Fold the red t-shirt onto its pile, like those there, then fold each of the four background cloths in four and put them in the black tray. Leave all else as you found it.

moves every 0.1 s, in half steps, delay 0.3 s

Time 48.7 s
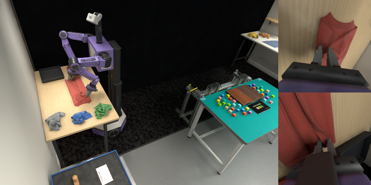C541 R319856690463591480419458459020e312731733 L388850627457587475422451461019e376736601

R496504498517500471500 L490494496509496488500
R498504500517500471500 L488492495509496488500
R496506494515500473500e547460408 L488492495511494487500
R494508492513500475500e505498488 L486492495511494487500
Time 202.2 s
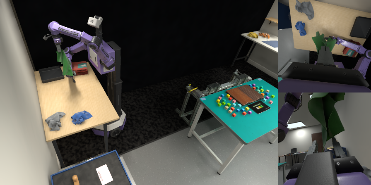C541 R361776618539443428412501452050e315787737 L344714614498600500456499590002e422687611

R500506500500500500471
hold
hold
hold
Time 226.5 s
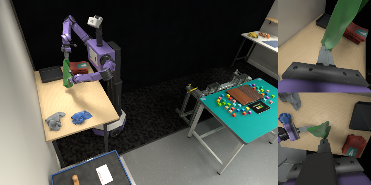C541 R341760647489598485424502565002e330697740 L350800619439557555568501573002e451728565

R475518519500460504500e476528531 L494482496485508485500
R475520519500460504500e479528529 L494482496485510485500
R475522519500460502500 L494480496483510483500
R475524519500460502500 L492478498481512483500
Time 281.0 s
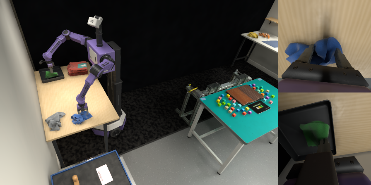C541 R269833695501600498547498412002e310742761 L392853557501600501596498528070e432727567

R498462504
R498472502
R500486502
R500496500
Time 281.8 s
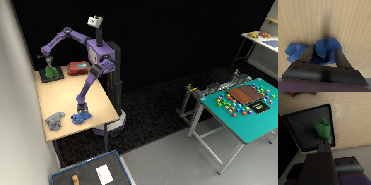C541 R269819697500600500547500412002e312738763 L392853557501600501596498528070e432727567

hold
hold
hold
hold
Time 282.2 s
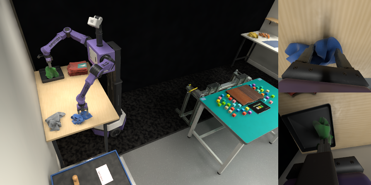C541 R269819697500600500547500412002e312738763 L392853557501600501596498528070e432727567

hold
R502492500 L500498500500500500490
R502476498500502500500 L500488500500500500490
R504454496e506490508 L502476500500500500490
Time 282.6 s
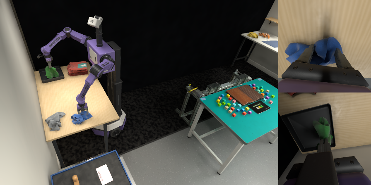C541 R269819697500600500547500412002e312738763 L392853557501600501596498528070e432727567

R508438496500504500500e507488510 L502466502
R510424495500506500500 L500456502
R512416493500506500500 L500452500
R515412489500508500500 L500452500
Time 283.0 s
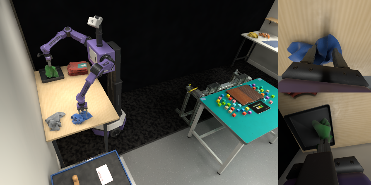C541 R270811696500600500546500411002e313736765 L392849557501600501596498528050e434724568

R517412485502510500500 L500456500
R519416483502510500500 L502462500
R519422481502512500500 L500468500502500500500e522478509
R523428479500512498500 L500474502504500502500e520484507
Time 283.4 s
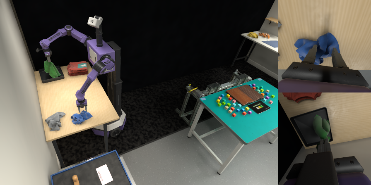C541 R272795694500600500541500409002e315731765 L392839557501600501596498528050e439718570

R525434479500514498500 L496478504506498502500
R529438475500516498500 L494480504512496505500
R533442472500518498500 L492482506516496507500
R540442466500520496500 L488482509522494509500
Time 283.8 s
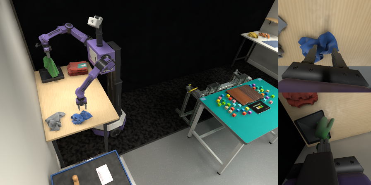C541 R276781691500600500534500406002e316724763 L392833557500600503596499528050e443715571

R542442460502522496500e509462470 L483484513525494511500
R544444458502524496500 L479484515531492514500
R546446456500526494500 L477488517533492516500
R550448454500528494500 L475490519537492516500
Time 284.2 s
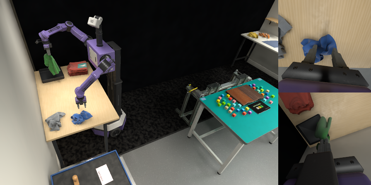C541 R283770685501600500523500403002e318717759 L390829559495599515595500532050e451717570

R552450453500528494500 L477492521537492516500
R554452453500528494500 L477492521539494516500
R554452453500528496500 L475492521539494516500
R552454455500530496500 L473494521539494516500
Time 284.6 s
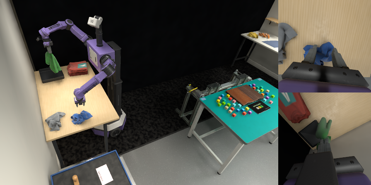C541 R291759678505600500507500400002e321709753 L386826562486593535593501536050e458726566

R550456454500530496500 L473494521539494516500
R548460456500530496500 L475494521535496518500
R548464456500528496500 L477494519533496518500
R550466458498528496500 L477496519531498516500
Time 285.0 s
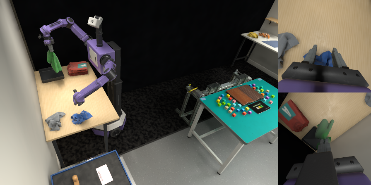C541 R301750669507600500489500401002e326701746 L382825565476580555592500540050e460734564

R550464458498528496500 L477498521529498515500
R550464460496530496500 L477498521529498515500
R548466460496530496500e525478475 L479498523529498515500e490534494
R550468462496530496500 L479498523529498513500e494538496
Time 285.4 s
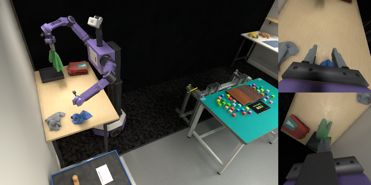C541 R310742661509600498472500404002e331695740 L378824569468565569591501541050e458740563

R550470462496530494500 L477498523527498513500e494542496
R550472462496530494500 L477498523527498515500e490542496
R550472462494530494500 L477500525527498515500e490540496
R550474462494532492500 L475500525527498515500e486542499
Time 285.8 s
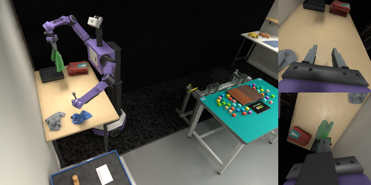C541 R319736654510599494454499411002e336692735 L374823573463549579591501542050e456746562

R552476463494532492500 L475500527527498515500e484542499
R554478463494532492500 L475500527527498515500e486540501
R554480465494532492500 L475502525527498515500e482546501
R550482464494530492500e517492489 L477504525525498513500e486544503
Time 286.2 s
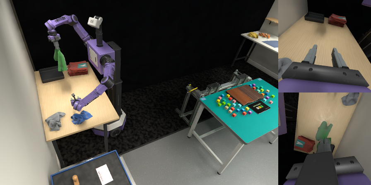C541 R328730647513598489438499421002e342688731 L370822577459532585590502543050e454753561

R544484468494526492500e504500490 L479504523523498511500e488540503
R533488474494522492500e500498492 L483502517518496509500e492532504
R525494481496516494500e504498496 L485506513514498509500e494526504
R517500489496510496500 L492506510
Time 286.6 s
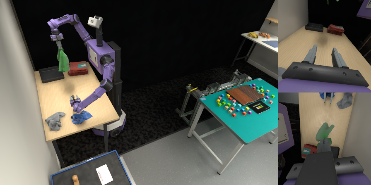C541 R338725640515597483425500434002e345686729 L366822582456515589590502544050e451761562

hold
hold
L500506500
hold
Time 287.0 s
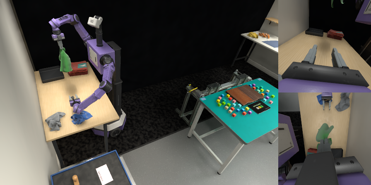C541 R341724637516597480420501440002e346686728 L364822584455508589589503545050e450764562

hold
hold
hold
hold
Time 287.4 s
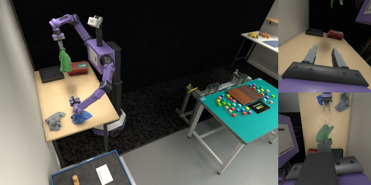C541 R341724637516597479420501440002e346686728 L364822584455508589589503545050e450764562

hold
hold
hold
hold
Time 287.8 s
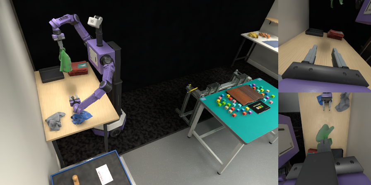C541 R341724637516597479420501440002e346686728 L364822584455508589589503545050e450764562

hold
hold
L498496510508500502500
L493484522514498507500e508516502
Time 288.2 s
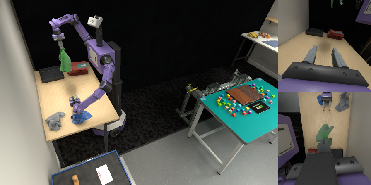C541 R341724637516597479420501440002e346686728 L364822584455508589589503545050e450764562

L488470537521498513500e518528507
L484460545527498515500e518536509
L481454553531498518500e513538511
L479452555531498518500e511542513
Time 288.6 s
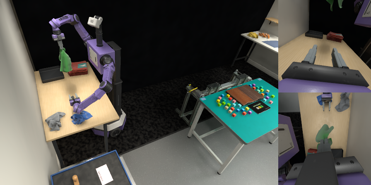C541 R341724637516597479420501440002e346686728 L363819587454500589589503546050e452766563

L479452553531498520500e507542514
L479454553533498520500e503544516
L479454553533498520500e501548518
L479456555533498518500e505558524
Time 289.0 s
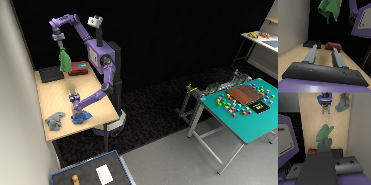C541 R341724637516597480420501440002e346686728 L359810597454479586588504547050e454773565

L484462547527498515500e507558526
R500504500 L488470537521498511500e507550524
L493484522514498507500
hold
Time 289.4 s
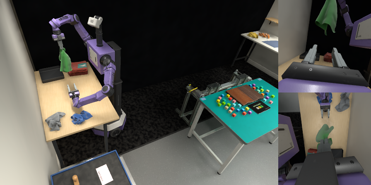C541 R341724637516597480420501440002e346686728 L355802607457458580587504549050e454783569

R500506500
hold
hold
hold
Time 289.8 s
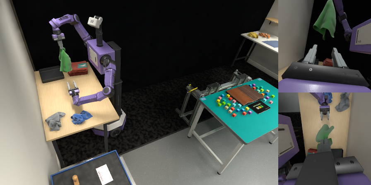C541 R341724637516597479420501440002e346686728 L354799609458452577587503550050e455786571

hold
L500506502
hold
L498506502
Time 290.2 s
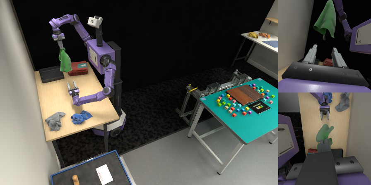C541 R341724637516597479420501440002e346686728 L354799609458452577587503550050e455786571

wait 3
L491506512508500504490
L483504527515500511500e479540523
L472498545525500515500e468562538
L465492556529500517500e463574552
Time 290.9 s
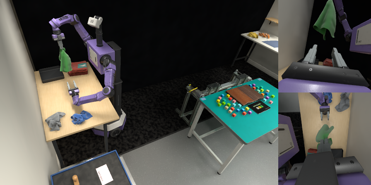C541 R341724637516597479420501440002e346686728 L354799610458452577587503550050e454787571

L463484560527500515500e463574558
L463480560521500513500e469568561
L465474556516500509500e477556559
L467468552510500504500e481548555
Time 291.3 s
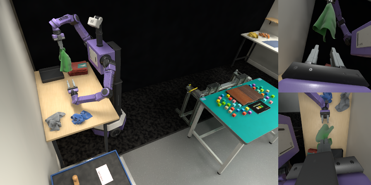C541 R341724637516597480420501440002e346686728 L349798618463438569587503550040e448799579

L470458549506498502500e488540549
L472452545504498502500e490534546
L476454537e488524531
L483460527
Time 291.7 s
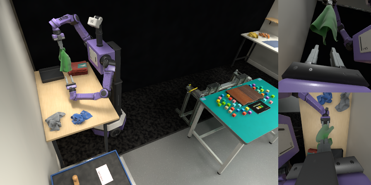C541 R341724637516597480420501440002e346686728 L343792628467430563587503550040e444808589

L491476516
hold
L500502502
hold
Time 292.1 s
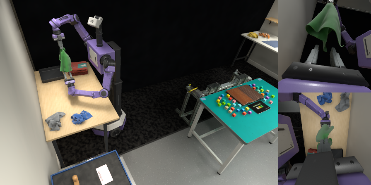C541 R341724637516596479420501440002e346686728 L339783635467429562586503551040e442811593

hold
hold
hold
hold
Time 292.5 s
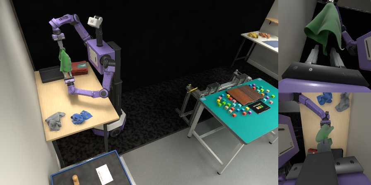C541 R341724637516597479420501440002e346686728 L339782635467429562586503551040e442811593

L500506500502500500460
hold
hold
hold
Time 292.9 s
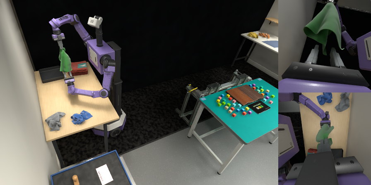C541 R341724637516597480420501440002e346686728 L339782635467428561586503551025e442811593

hold
hold
hold
hold
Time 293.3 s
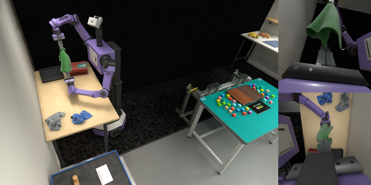C541 R341724637516597479420501440002e346686728 L339782635466428561586503551005e442811593

hold
hold
hold
hold
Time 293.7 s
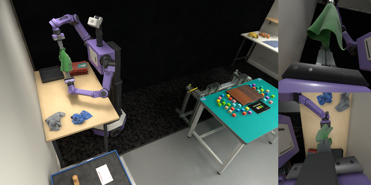C541 R341724637516597479420501440002e346686728 L339782635467428561586503551005e442811593

hold
hold
hold
hold
